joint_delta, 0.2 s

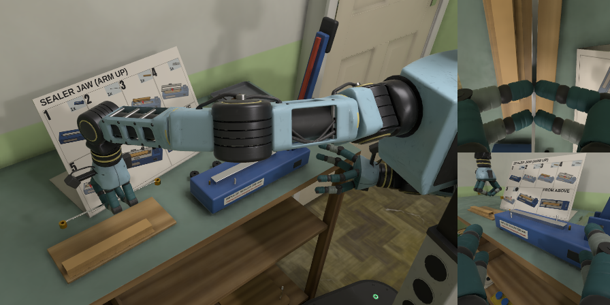R joints -29 11 -65 118 -68 -8 135, 205 196 92, 56 83 -1, 83 -56 1, 112, tips 19 -66 131, 19 66 131, -19 66 131, -19 -66 131. L joints 41 106 -67 72 -71 71 -18, 270 697 80, 0 1 -100, 96 28 0, 0, tips 19 8 108, 19 -8 108, -19 -8 108, -19 8 108. Torso joints 653. Base. Camera -430 750 757, 71 -33 -62, -39 -92 4

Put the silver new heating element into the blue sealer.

R501501499500501499500500t500500500i500500500m500500500r500500500 L501546504596503493552500t500498499i500504497m500505497r500496497 B500500500
